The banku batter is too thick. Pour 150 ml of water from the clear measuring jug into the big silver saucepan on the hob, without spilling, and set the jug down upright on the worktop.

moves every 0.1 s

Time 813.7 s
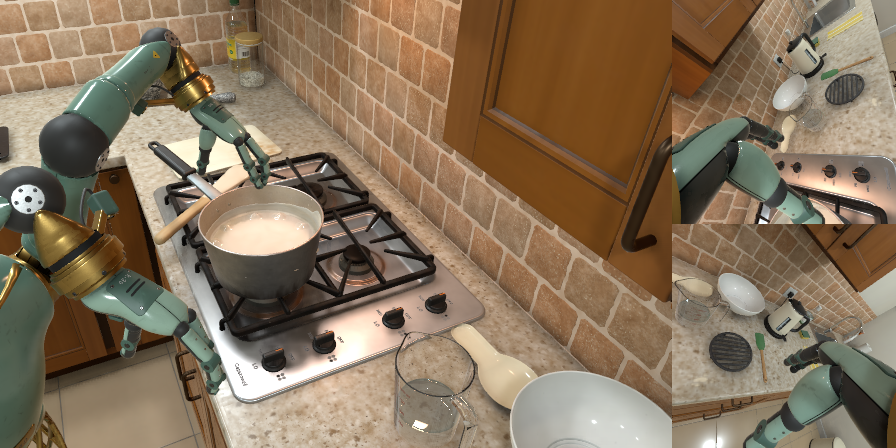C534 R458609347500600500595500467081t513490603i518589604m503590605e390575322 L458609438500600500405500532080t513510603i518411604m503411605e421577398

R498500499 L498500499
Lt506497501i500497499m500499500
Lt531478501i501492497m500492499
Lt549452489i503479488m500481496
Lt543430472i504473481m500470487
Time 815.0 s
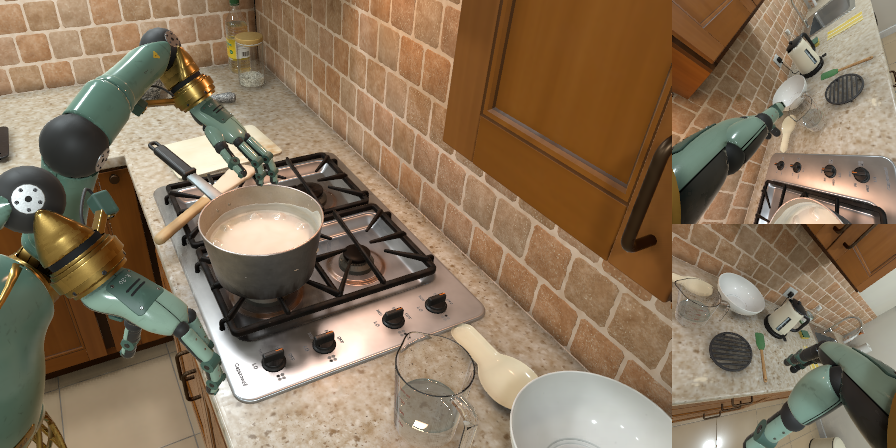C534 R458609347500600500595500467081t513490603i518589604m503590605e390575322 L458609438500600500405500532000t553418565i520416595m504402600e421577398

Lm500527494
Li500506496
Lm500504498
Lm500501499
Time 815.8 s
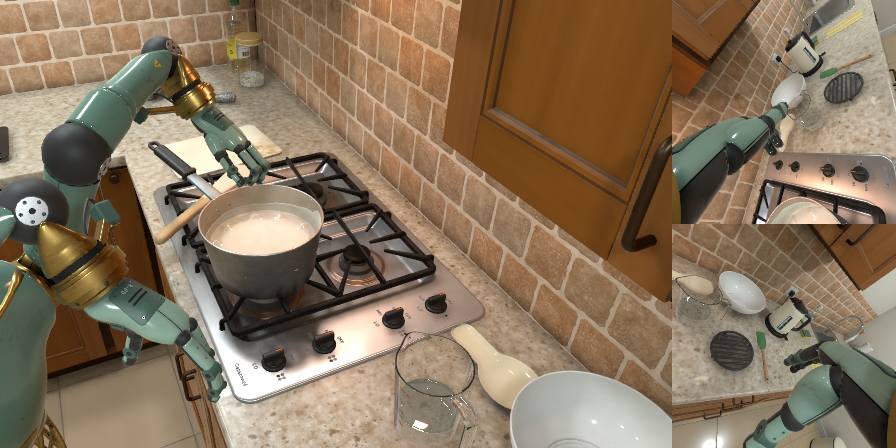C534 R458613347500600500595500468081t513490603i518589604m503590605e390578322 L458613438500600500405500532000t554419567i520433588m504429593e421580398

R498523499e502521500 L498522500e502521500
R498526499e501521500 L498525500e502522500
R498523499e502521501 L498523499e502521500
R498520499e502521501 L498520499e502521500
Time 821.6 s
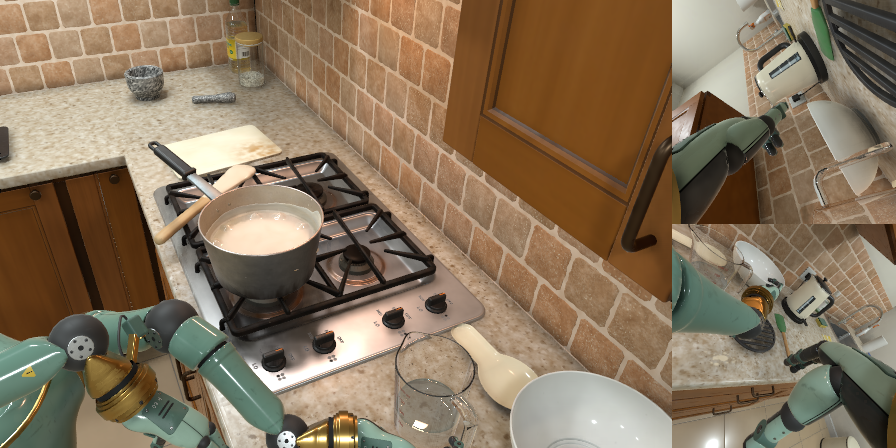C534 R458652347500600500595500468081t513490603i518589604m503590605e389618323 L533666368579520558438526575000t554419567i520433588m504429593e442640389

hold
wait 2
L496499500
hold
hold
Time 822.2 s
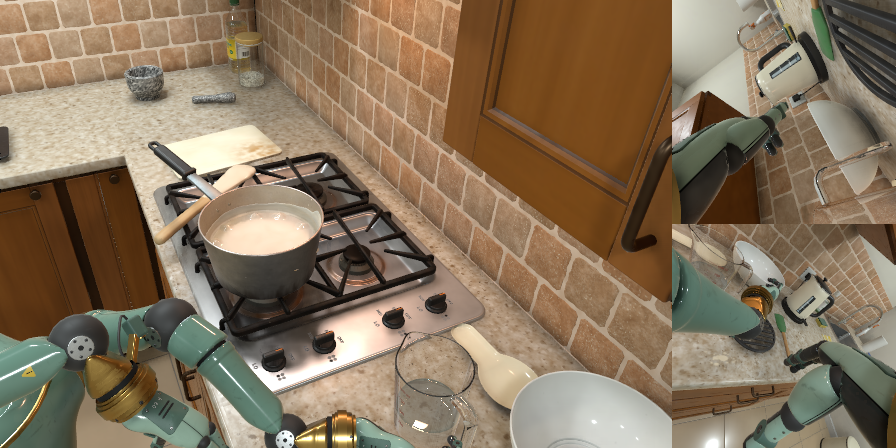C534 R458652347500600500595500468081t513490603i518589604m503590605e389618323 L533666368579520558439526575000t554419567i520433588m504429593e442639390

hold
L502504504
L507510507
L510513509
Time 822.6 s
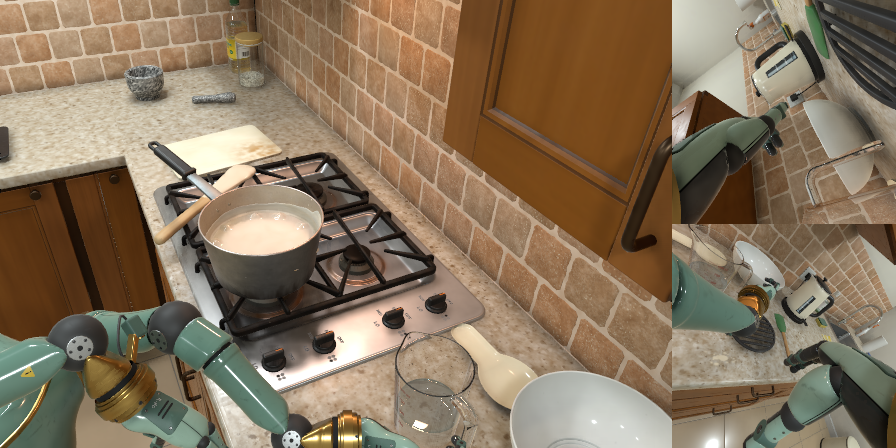C534 R458652347500600500595500468081t513490603i518589604m503590605e389618323 L535669370579520558438526575000t554419567i520433588m504429593e443641390

L511512509
L511511509
L510510510
L510507510
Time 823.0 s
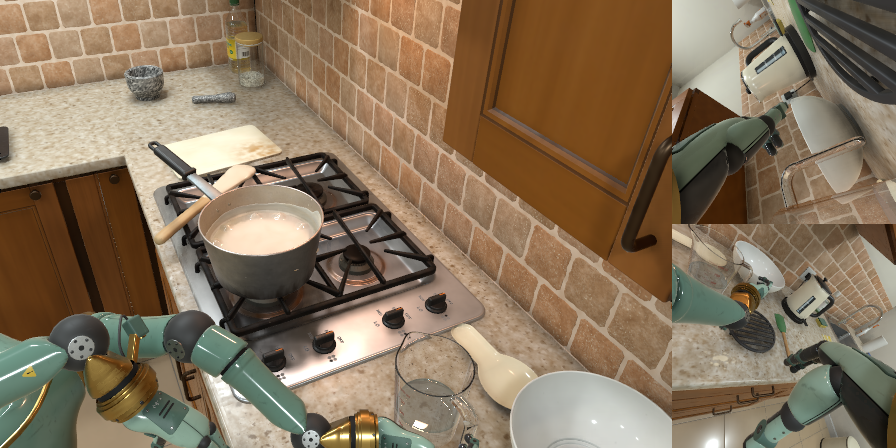C534 R458652347500600500595500468081t513490603i518589604m503590605e389618323 L541674374579520558438526574000t554419567i520433588m504429593e447647391

L510505510
L510504510
L510503509
L509503508
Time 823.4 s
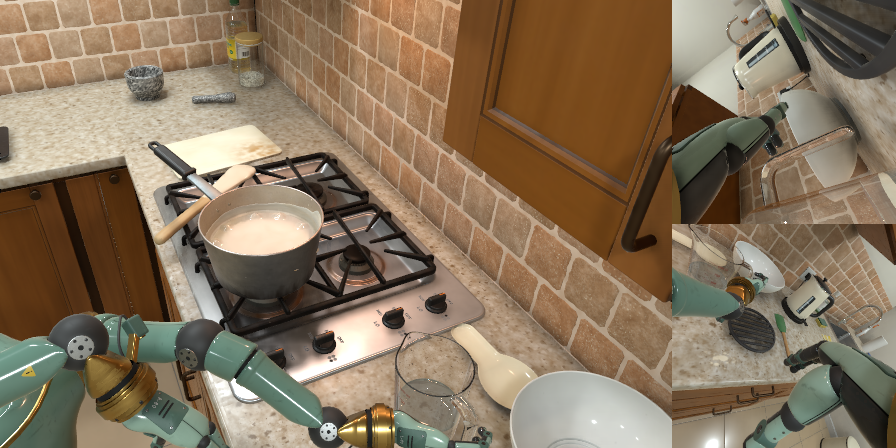C534 R458652347500600500595500468081t513490603i518589604m503590605e389618323 L547676379579520558438526574000t554419567i520433588m504429593e450652393

L507502509
L504501509
L502502508
L499502507
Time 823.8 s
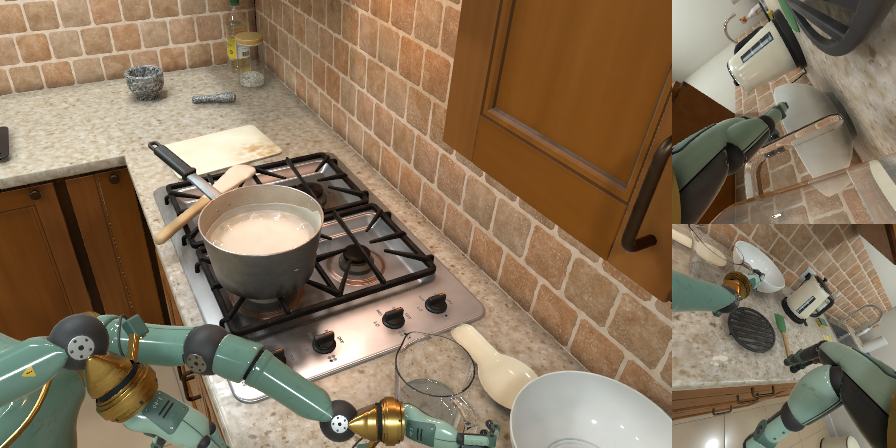C534 R458652347500600500595500468081t513490603i518589604m503590605e389618323 L550677382579520558438526575000t554419567i520433588m504429593e451656394

L497502507
L495501506
L494501505
L494501504
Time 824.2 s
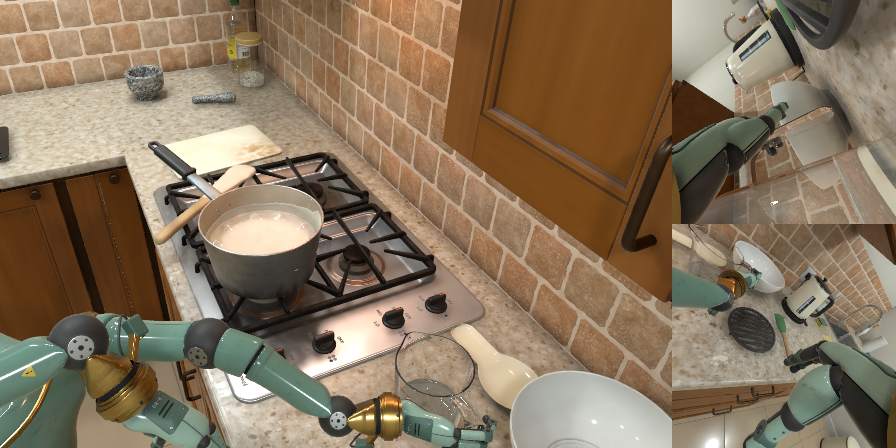C534 R458652347500600500595500468081t513490603i518589604m503590605e389618322 L549677385579520558439526575000t554419567i520433588m504429593e451655396

L495501503
L496500502
L496500501
hold
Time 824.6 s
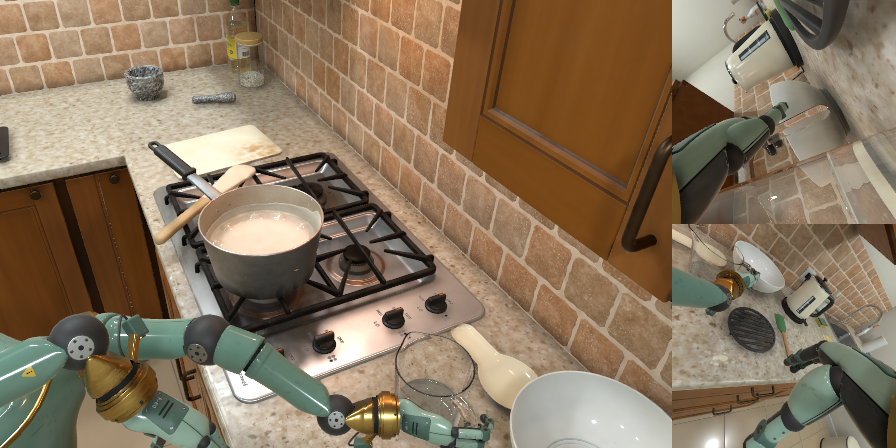C534 R458652347500600500595500468081t513490603i518589604m503590605e389618322 L549678385579520558439526575000t554419567i520433588m504429593e451654396

hold
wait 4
L496499500
hold
hold
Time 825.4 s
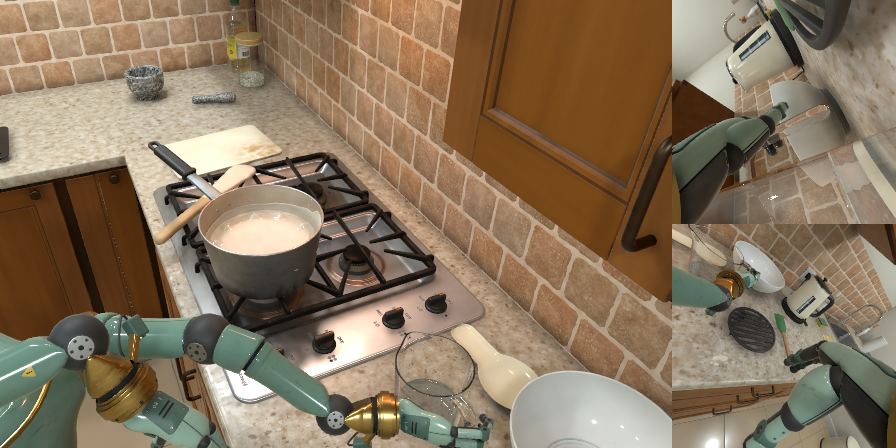C534 R458652347500600500595500468081t513490603i518589604m503590605e389618322 L548678385579520558439526575000t554419567i520433588m504429593e451653397

hold
Li499511494m500512493
hold
L498500500i500500501m500512493
Li500502499m500502498
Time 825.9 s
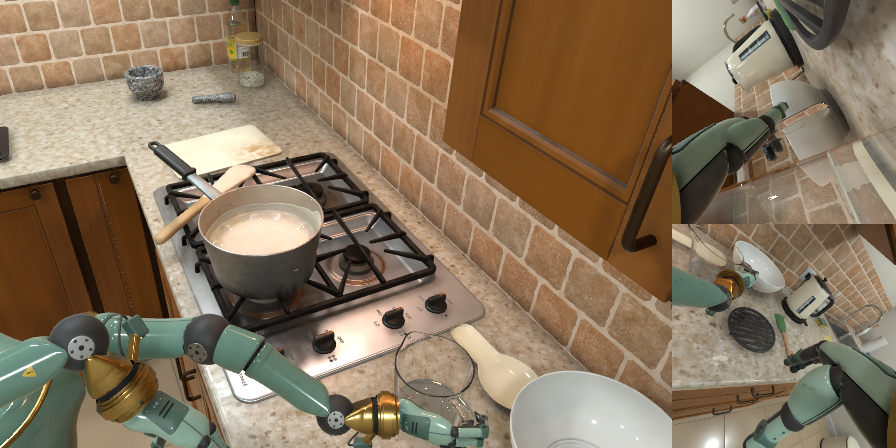C534 R458652347500600500595500468081t513490603i518589604m503590605e389618322 L549678385579520558438526575000t554419567i519441584m504441587e451654396

L497499500t499500500i500503498m500503498
Lt498500500i500505497m500504497
Lt497499500i500505496m500505496
Lt496498500i500506495m500506495
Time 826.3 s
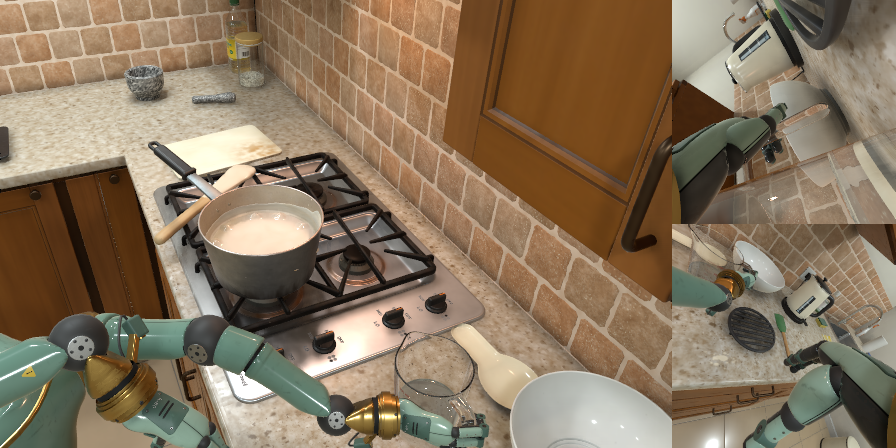C534 R458652347500600500595500468081t513490603i518589604m503590605e389618323 L549678385579520558438526575000t553419566i519444582m504445583e451654396

Lt495498499i500506495m500505495
Li500504496m500504496
Lt497499499
L498500501t497499500i500502498m500502498
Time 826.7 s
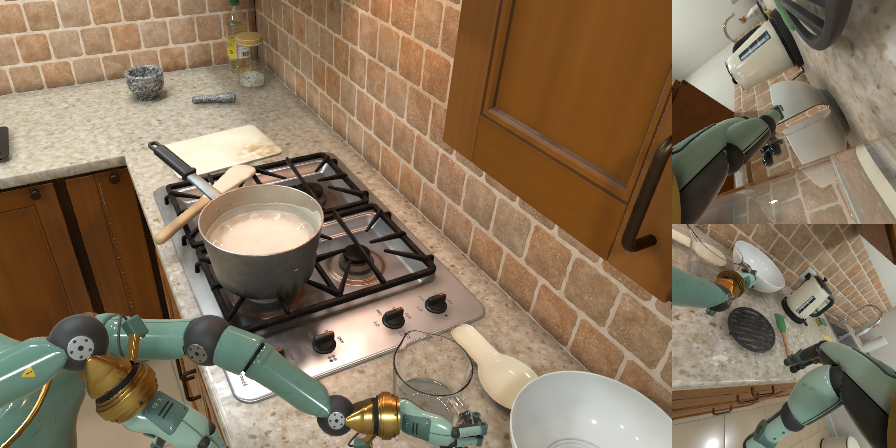C534 R458652347500600500595500468081t513490603i518589604m503590605e389618323 L549678385579520558438526575000t548417566i519449577m504450578e451654396

Lt498499500
L498499501
hold
Lt501500500
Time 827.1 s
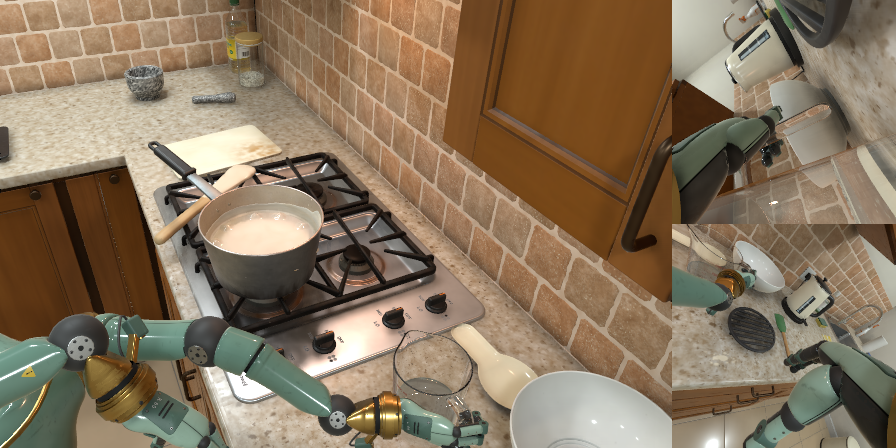C534 R458652347500600500595500468081t513490603i518589604m503590605e389618323 L549678385579520558438526574000t546416565i519451576m504451577e451654396

Lt502501500
Lt503501501
hold
L497500500t503501501i500501498m500501498
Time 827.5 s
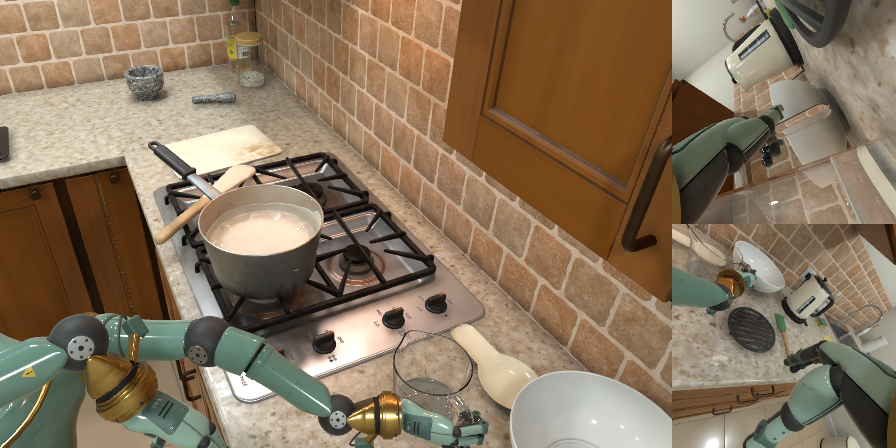C534 R458652347500600500595500468081t513490603i518589604m503590605e389618323 L549678385579520558438526574000t549417566i519451576m504452577e451654396

L498500500i500502498
L499500499t501501500i500503497m500502496
L499500499i500503496m500503495
L499499499i500503495m500503495
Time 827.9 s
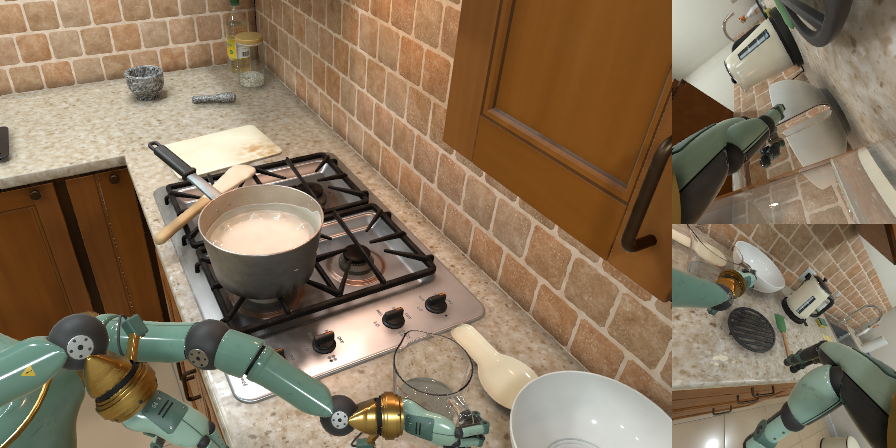C534 R458652347500600500595500468081t513490603i518589604m503590605e389618323 L550678385579520558438526574000t550418566i519453573m504454573e451656396

L499499498i499503495m500502495
L499499498t503502501i500502496m500502495
L499499499i500502496m500502495
L498499499t503501501i500502495m500501495
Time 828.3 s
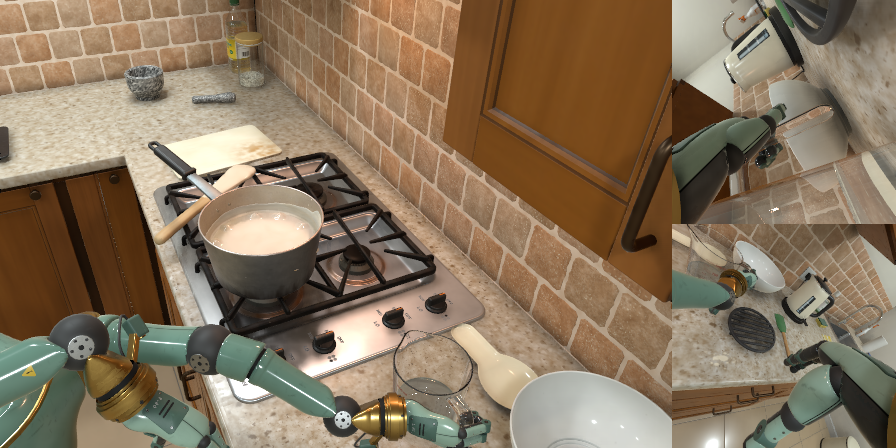C534 R458652347500600500595500468081t513490603i518589604m503590605e389618322 L551678385579520558438526574000t552419567i519456567m504456566e452658395

Lm500501495
L497499499i500501496m500501495
Li500501496m500501495
L496499500i500501496m500500496
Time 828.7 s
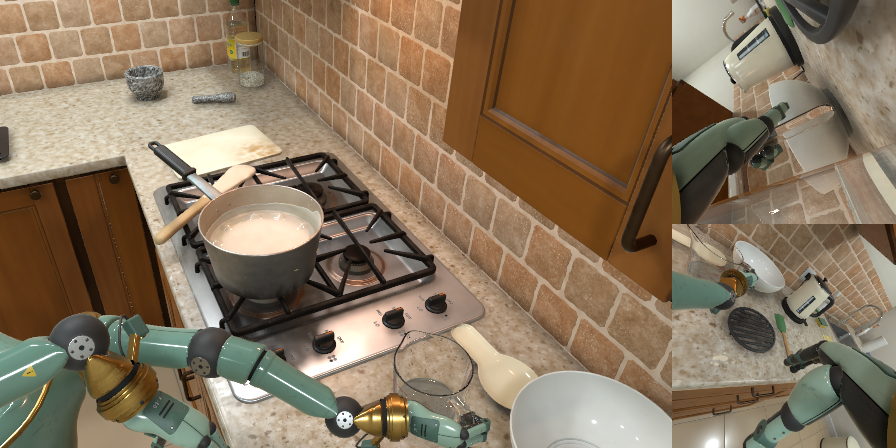C534 R458652347500600500595500468081t513490603i518589604m503590605e389618322 L552678384579520558439526575000t555420567i519458563m504457560e452659395

Li500501496m500500496
Li500501496m500500496
Li500501496m500500496
Li500501496m500499496
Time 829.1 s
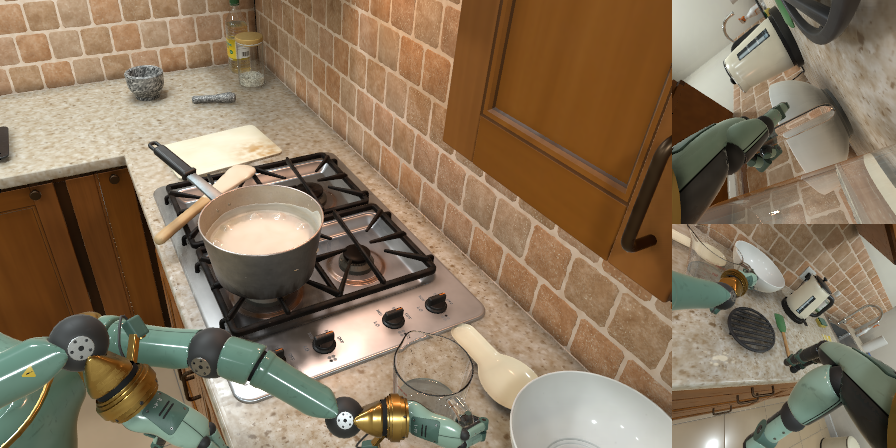C534 R458652347500600500595500467081t513490603i518589604m503590605e389617322 L552678384579520558439525575000t555420567i519459560m504457556e452659395

Li500500496m500499496
Li500500496
Li500500496m500499496
hold
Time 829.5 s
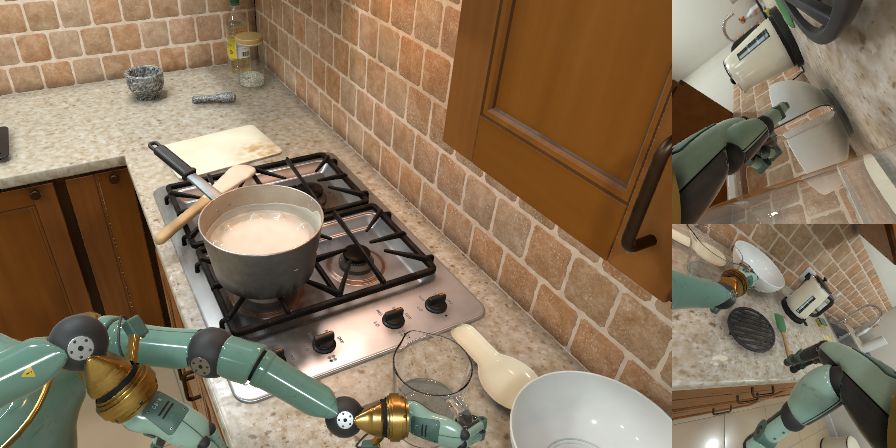C534 R458652347500600500595500467081t513490603i518589604m503590605e389617322 L552677384579520558439525575000t555420567i519459559m504457554e452658395

L496499501i500500496m500499496
L496497501m500499496
L495496501
L495494501i501500496m500499496
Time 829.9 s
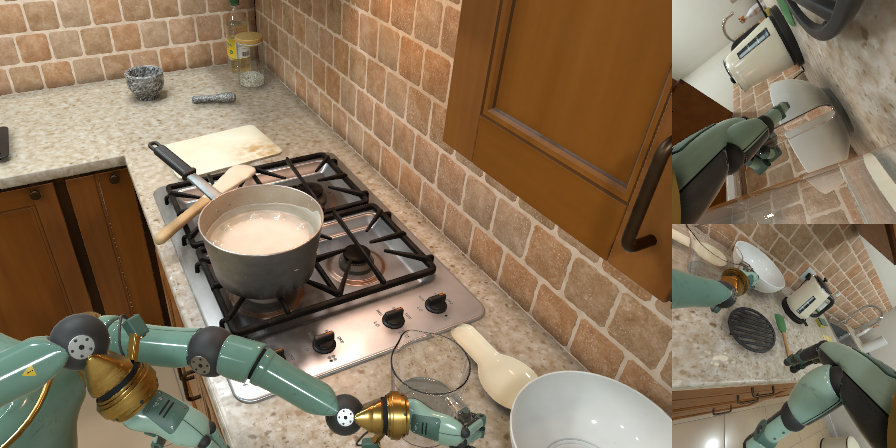C534 R458652347500600500595500468081t513490603i518589604m503590605e389618323 L552677384579520558438525575000t556420567i519460558m504458553e452658395

L494493500m500499496
L494493500m500499496
L493493501i500500496m500499496
R498501499 L492493501m500499496
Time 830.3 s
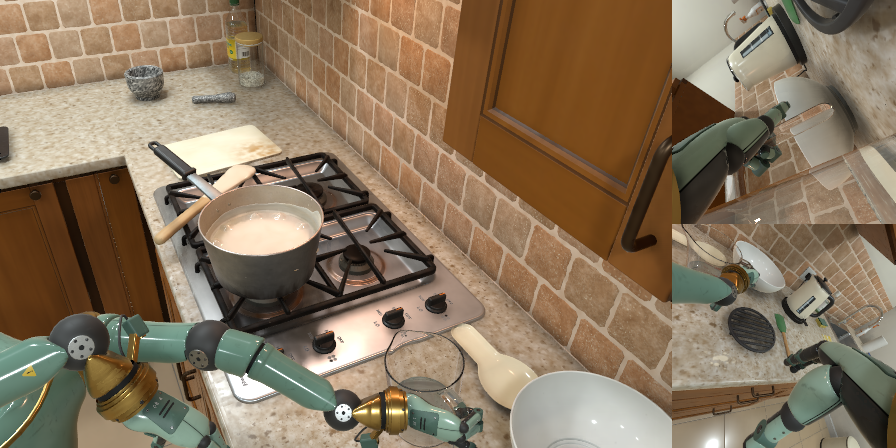C534 R458652347500600500595500468081t513490603i518589604m503590605e389618322 L551674385579520558439525575000t556420567i519461557m504459551e451655396

L492494501i500500496m500499496
L493495501i500500496m500499496
hold
Li500500496m500498496
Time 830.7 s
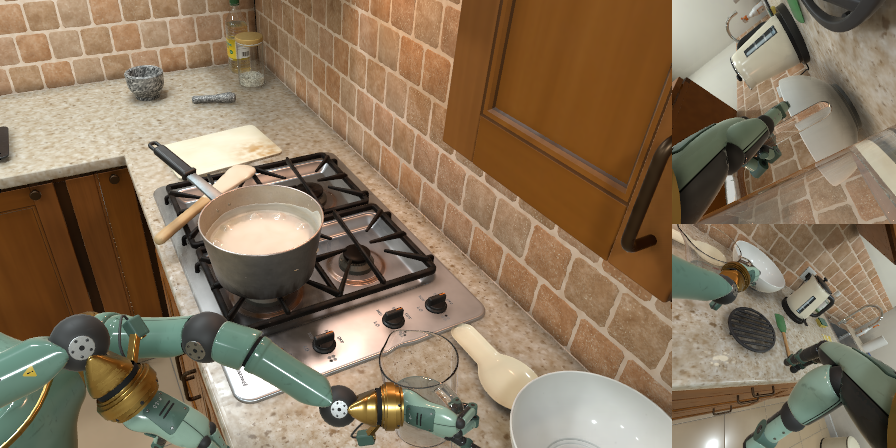C534 R458652347500600500595500467081t513490603i518589604m503590605e389618322 L550673385579520558439526575000t556420567i519461556m504461549e450652396

R498500499
Li500500496m500498496
hold
Li500500496m500498496
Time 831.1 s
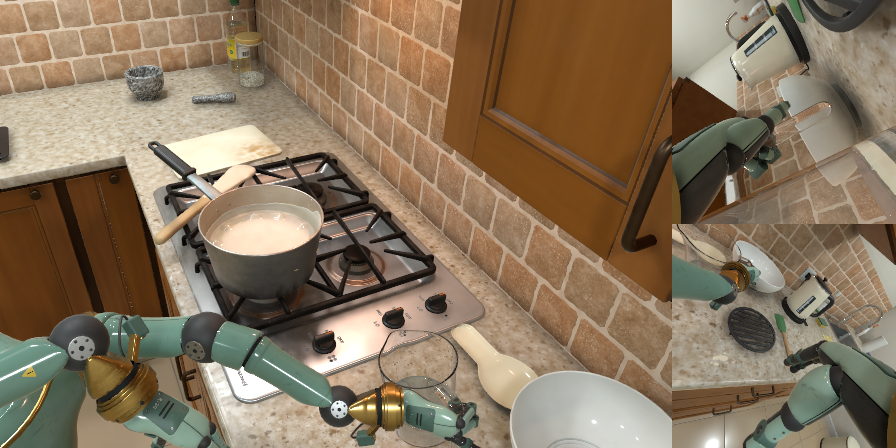C534 R458652347500600500595500468081t513490603i518589604m503590605e389618322 L550672385579520558439526575000t557420567i519462556m504461548e450652396

hold
hold
L495500501i500500496m500498496
hold
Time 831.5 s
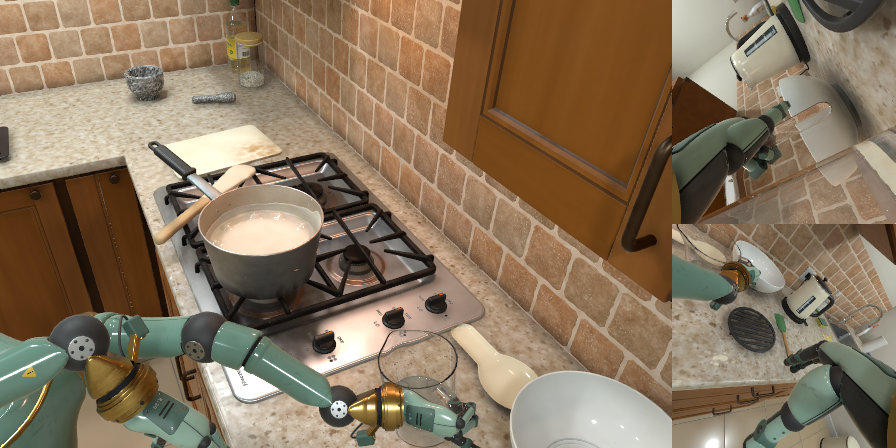C534 R458652347500600500595500468081t513490603i518589604m503590605e389618322 L549672385579520558439526575000t557420567i519462555m504461547e450652396

L496500501
hold
hold
L497499501500500501500
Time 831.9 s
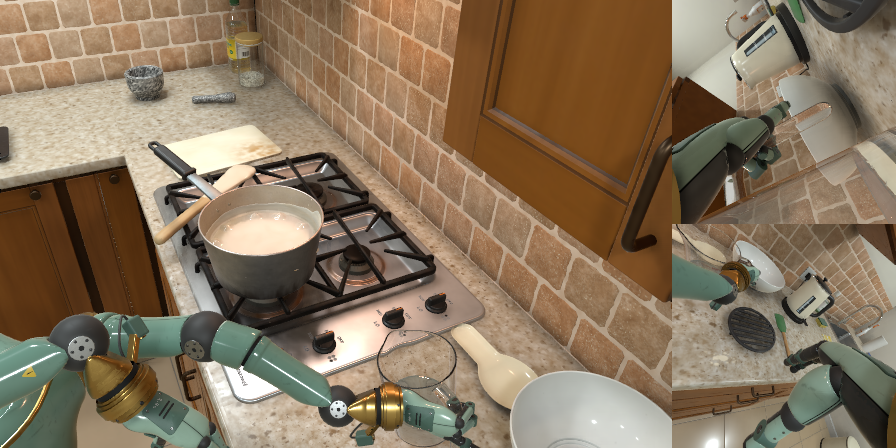C534 R458652347500600500595500468081t513490603i518589604m503590605e389618323 L549672385579520558438526574000t557421567i519462555m504461547e450652396

L496498501501500502500
L496496500501500502500i500500496
L495495499502500503500
L494495500502500503500
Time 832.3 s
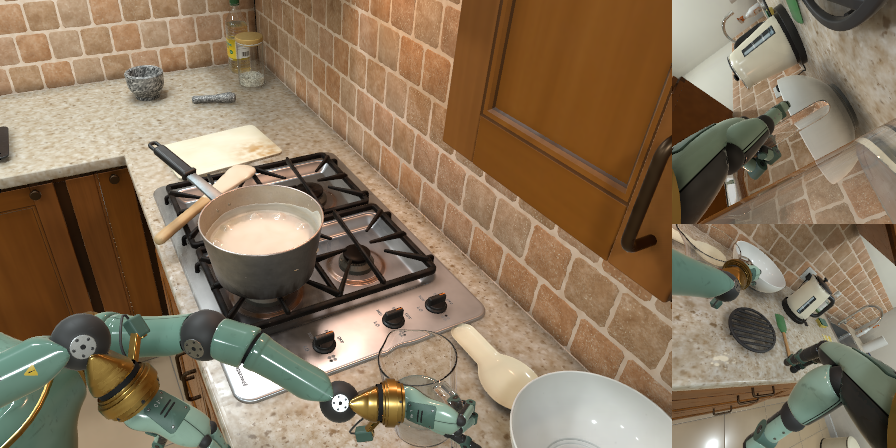C534 R458652347500600500595500468081t513490603i518589604m503590605e389618323 L549672385578522559437522575000t557420567i519462555m504462547e450651396

L493494500502499504500
L493493501502499505500i500500496
L492493502502500505500
L491494503502500505500
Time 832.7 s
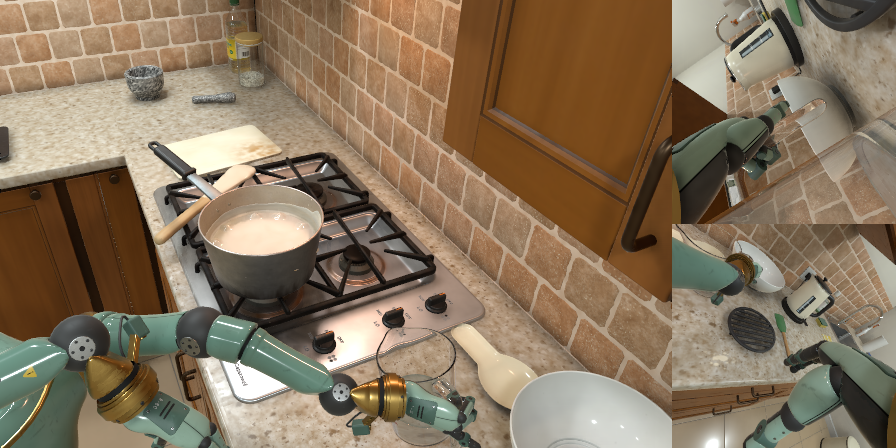C534 R458652347500600500595500467081t513490603i518589604m503590605e389617322 L548670385576526560436517575000t556420566i519462554m505463546e449648396

L490495503502499505500i500499496
L490496502502499505500
L490496501502500504500
L491497501502500503500
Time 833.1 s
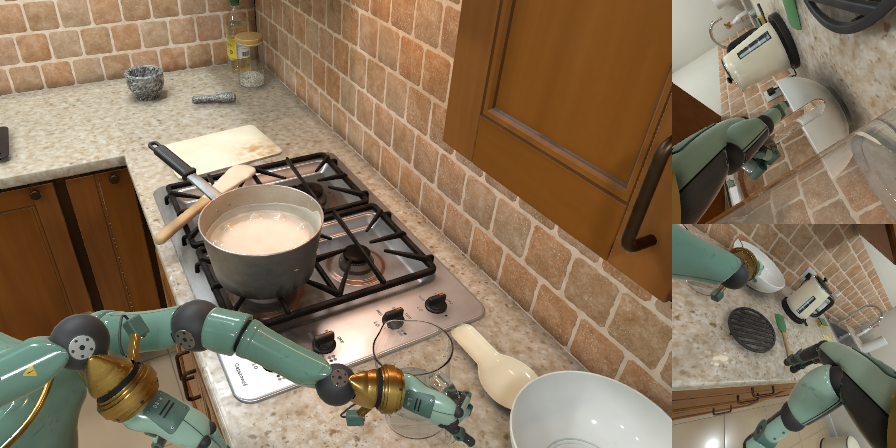C534 R458652347500600500595500468081t513490603i518589604m503590605e389617322 L547668386574529561434512575000t556420566i519462553m505463546e448646396

L492498501502500503500
Li500499496
hold
hold
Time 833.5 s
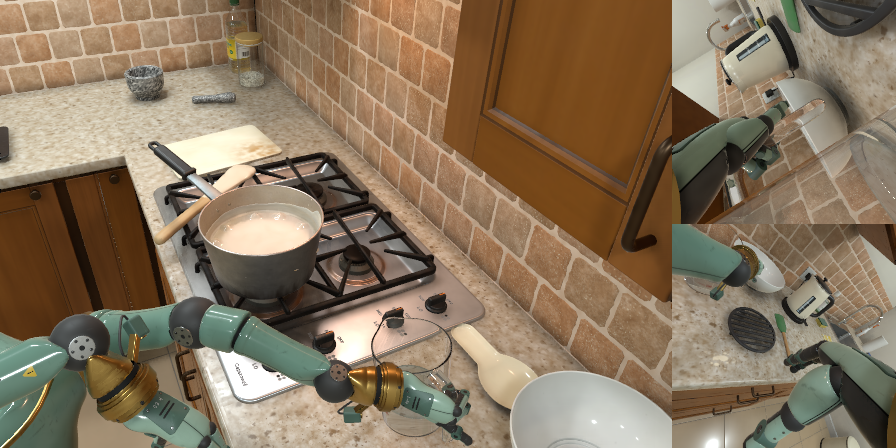C534 R458652347500600500595500468081t513490603i518589604m503590605e389617322 L546667386574530561434510575000t556419566i519462553m505463546e447645396

hold
hold
L492501501
hold
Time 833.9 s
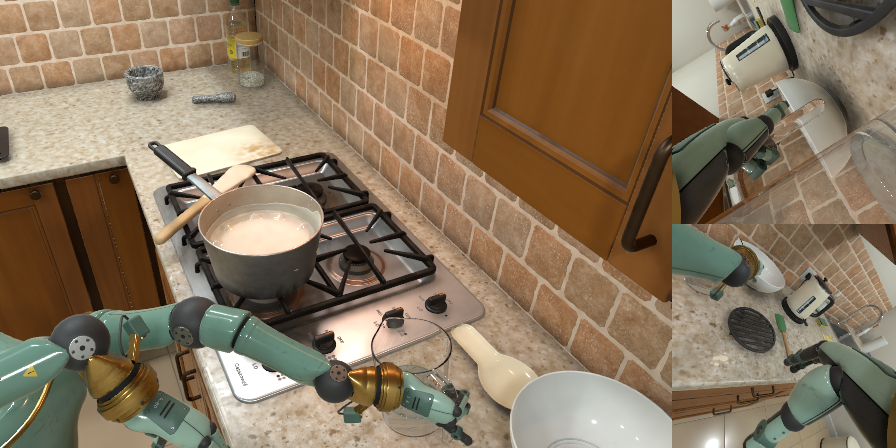C534 R458652347500600500595500468081t513490603i518589604m503590605e389617322 L546667386574530561434510575000t556419566i519462553m505463546e447644396

hold
hold
R498499499 L494499501
R498494499e505497500 L494494501e502498501
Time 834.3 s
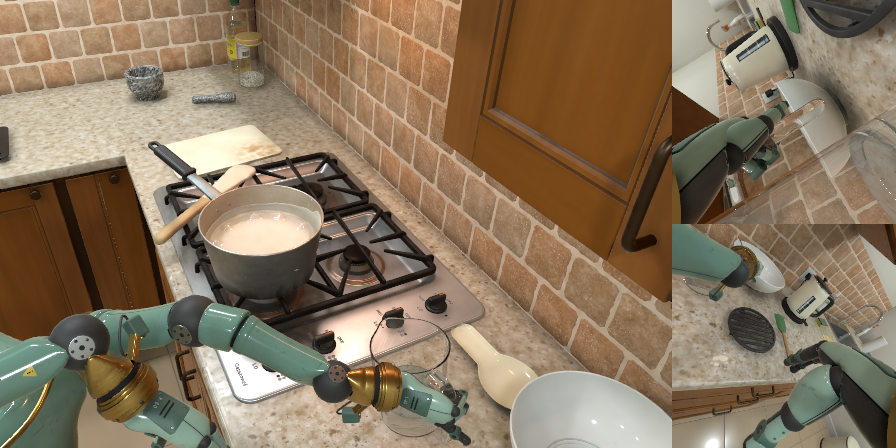C534 R458652347500600500595500468081t513490603i518589604m503590605e389617322 L546667386574530561434510575000t556419566i519462553m505463546e447644396

R498487499e505489500 L494487501e502490501
R497480499e505483501 L494480501e502485501
R497475499e506482502 L494475500e502483500
R497475499e506482502 L494475500e502483500
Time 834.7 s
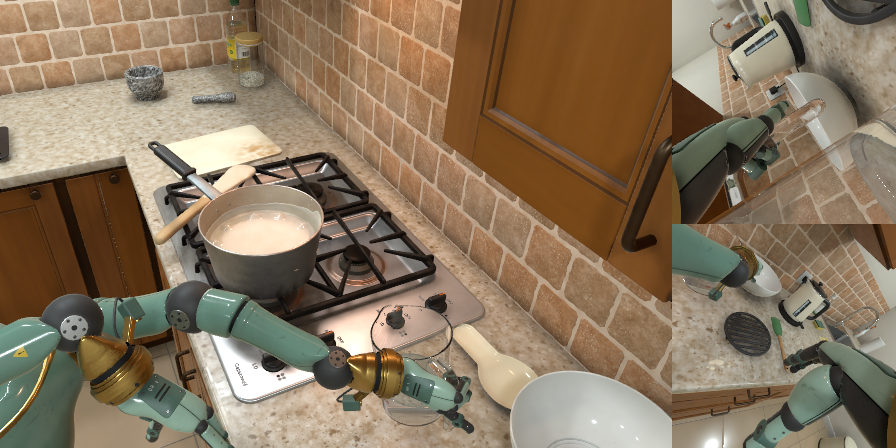C534 R458643347500600500595500468081t513490603i518589604m503590605e389610323 L546659386574530561434510575000t556419566i519462553m505463546e447636397

R498479499e506482501 L494478500e502484500
R498481499e506482501 L495481501e502484500
R498480499e506482501 L495480500e502484500
R498480499e505482501 L494480500e502483500
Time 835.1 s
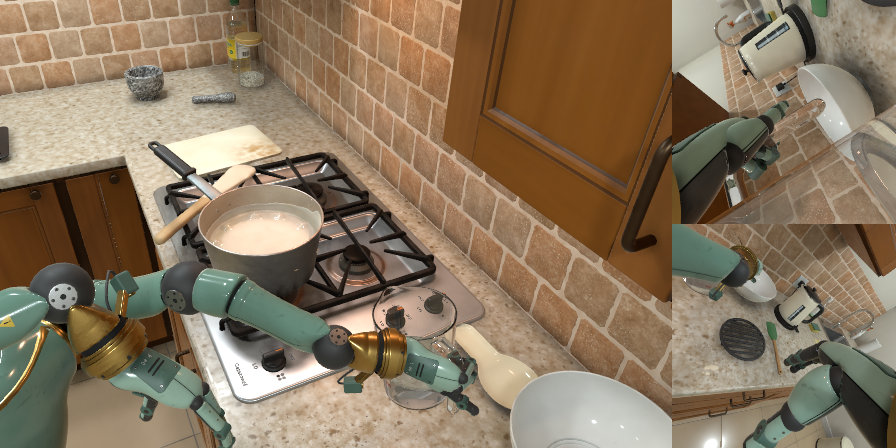C534 R458634347500600500595500468081t513490603i518589604m503590605e389601323 L546650386574530561434510575000t556419566i519462553m505463546e447628397

R497480499e505482501 L493480501e502483500
R497480499e505482501 L494480501e502484500
R497480499e506482501 L494480500e503484500
R498482499e506482500 L494483500e503484500
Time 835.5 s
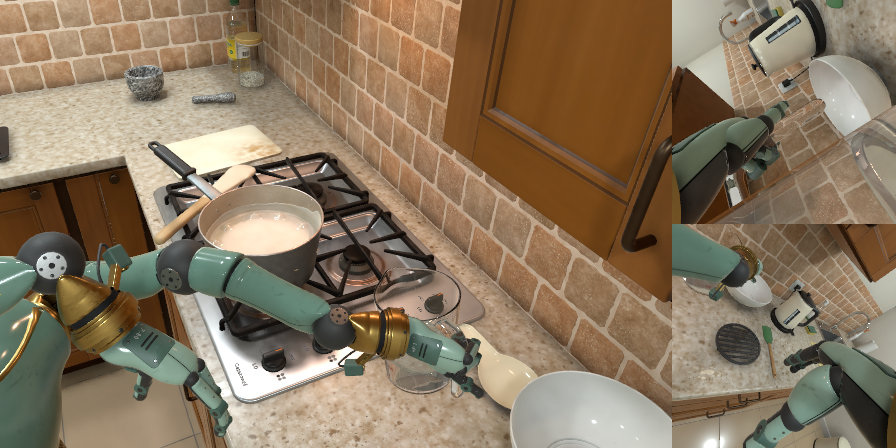C534 R458625347500600500595500468081t513490603i518589604m503590605e389592323 L546641386574530561434510575000t556419566i519462553m505463546e447619397

R498488499e505483499 L494488501e503487500
L494495501
hold
hold
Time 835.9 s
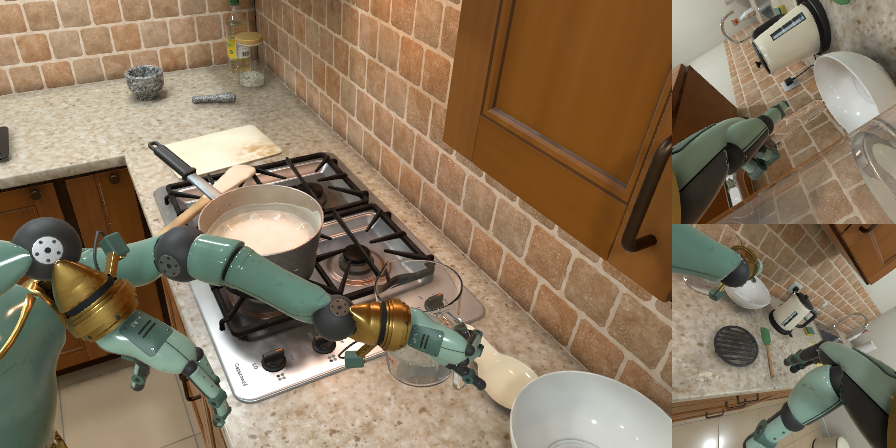C534 R458622347500600500595500467081t513490603i518589604m503590605e389587322 L546638386574530561434510575000t556419566i519462553m505463546e447614397

R497499499
hold
hold
L493499501
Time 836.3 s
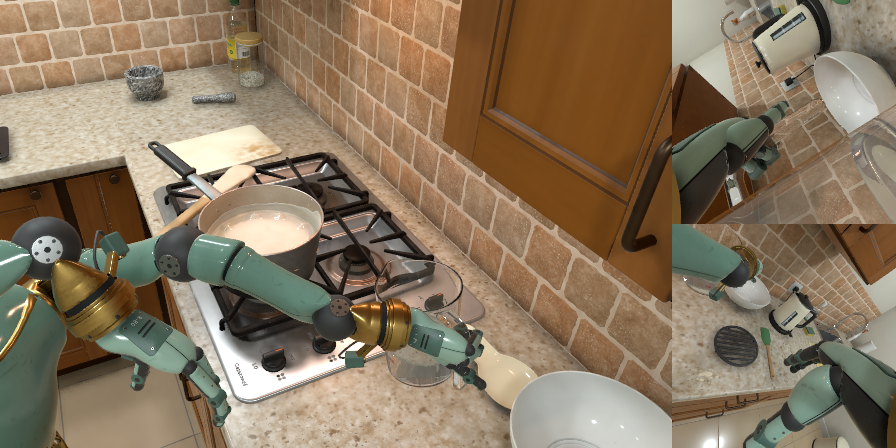C534 R458622347500600500595500468081t513490603i518589604m503590605e389588322 L546638386574530561434510575000t556419566i519462553m505463546e447614397

L493499502
L493500504
L492500505501499501500
L491500506501498501500
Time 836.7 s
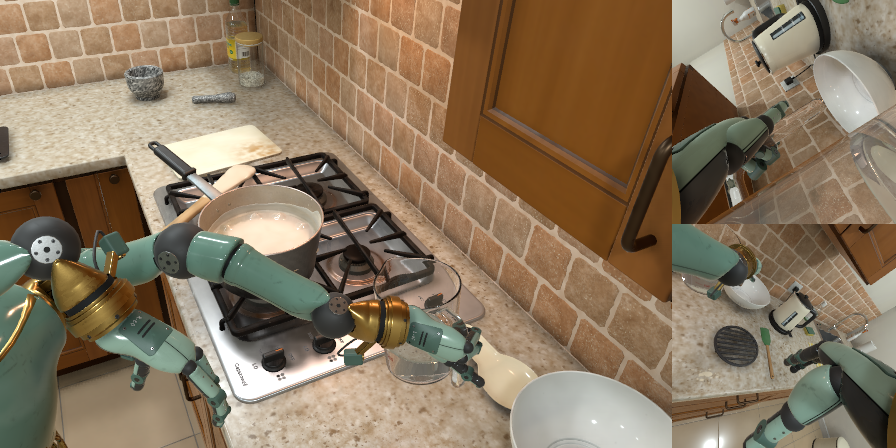C534 R458622347500600500595500468081t513490603i518589604m503590605e389588322 L545637387573530561434510574000t556419566i519462553m505463546e447613397

L491501507500498501500
L491501509
L491500511501498502500
L490500512501497502500
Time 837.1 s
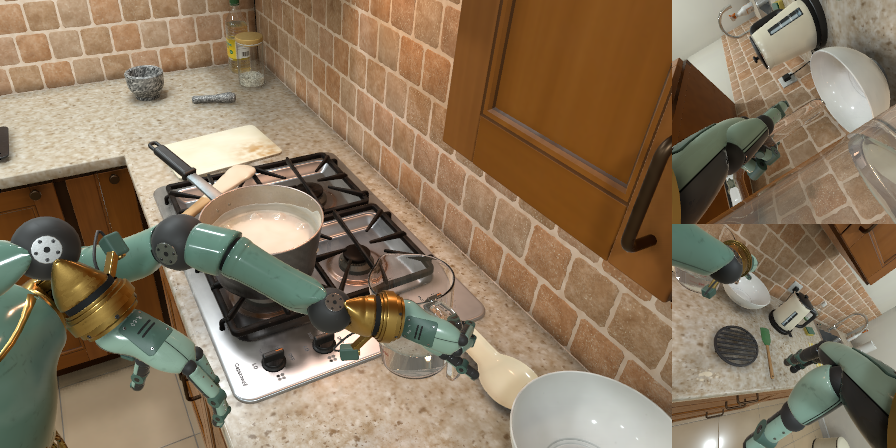C534 R458622347500600500595500468081t513490603i518589604m503590605e389588322 L544638391572530563432510573000t556419566i519462553m505463546e446611399

L489500513501497501500
L489501513500497501500
L489500514500497501500
L489500515500497501500
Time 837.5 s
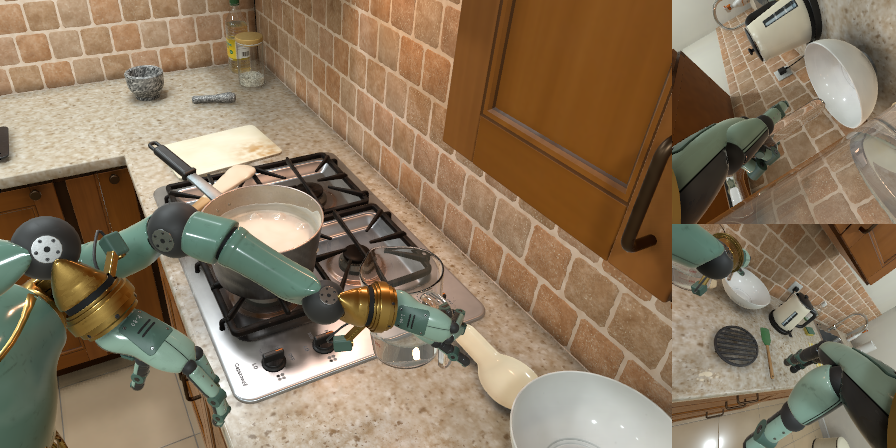C534 R458622347500600500595500468081t513490603i518589604m503590605e389588322 L541638397569531566429510570000t556419566i519462553m505463546e444608402

L489499516500496501500
L489499517500496501500
L489498517499496501500
L489498517498496500500
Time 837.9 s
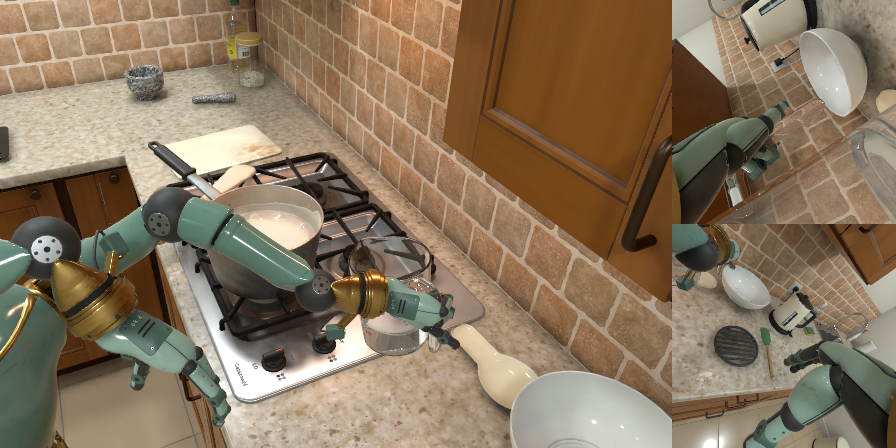C534 R458622347500600500595500468081t513490603i518589604m503590605e389588322 L538637404565532569426511566000t556419566i519462553m505463546e442605406

L488498517498496500500
L488497517498496500500
L489496518498496499500
L489496519497496499500
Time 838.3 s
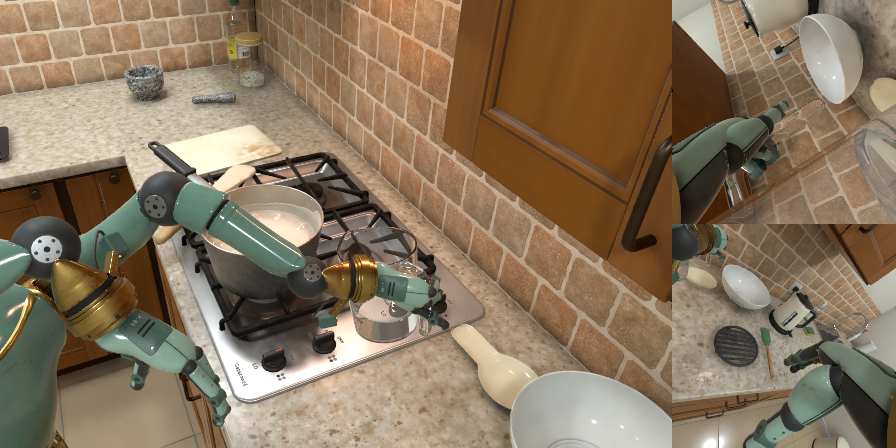C534 R458622347500600500595500468081t513490603i518589604m503590605e389588322 L534637412562533571422516561000t556419566i519462553m505463546e440602411

R498500499 L489496520496496499500
L489496520496496498500
L489495519496495498500
L489494518496495498500
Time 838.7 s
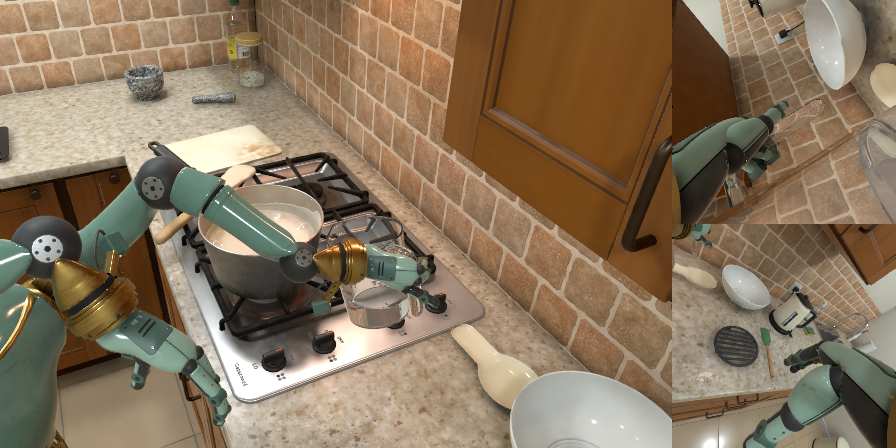C534 R458622347500600500595500468081t513490603i518589604m503590605e389588322 L531635421559536572420523555000t556419566i519462553m505463546e437600418

L488493518496496497500
L487494519496496497500e496502519
L487495520496496497500e496503519
L488495520496496497500e496502515
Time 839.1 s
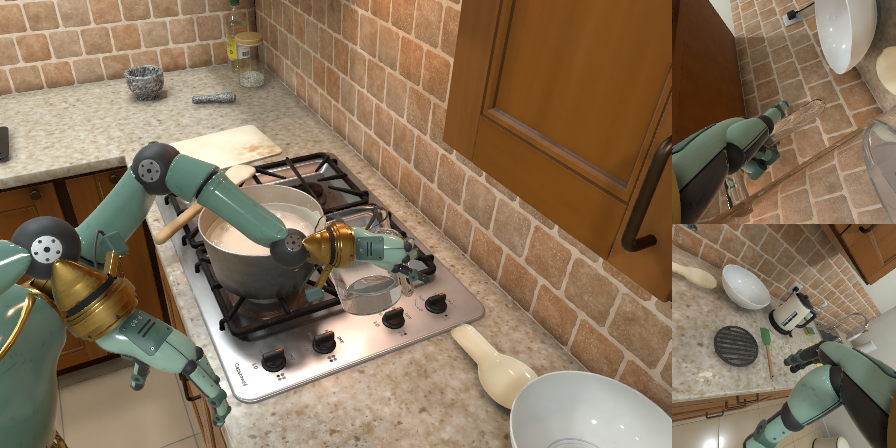C534 R458622347500600500595500468081t513490603i518589604m503590605e389588322 L527633429558537573418531548000t556419566i519462553m505463546e434599426

L488494519496496497500e496502513
L489494519495496497500e496502512
L489494519495496496500e496503512
L489494518496496496500e496504512
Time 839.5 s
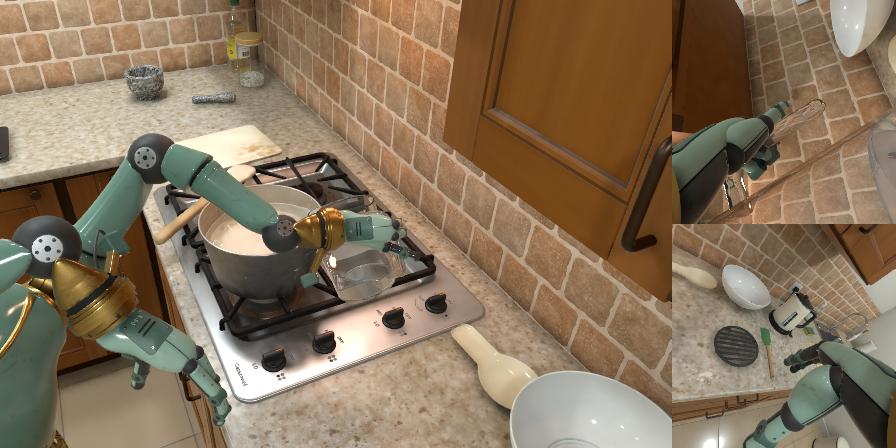C534 R458622347500600500595500468081t513490603i518589604m503590605e389588322 L523631438556539573418540541000t556419566i519462553m505463546e430600433

L488494518496496497500e495504512
L488495519496496497500e495504512
L488495519496496496500e495504512
L489495517496497496500e495504511
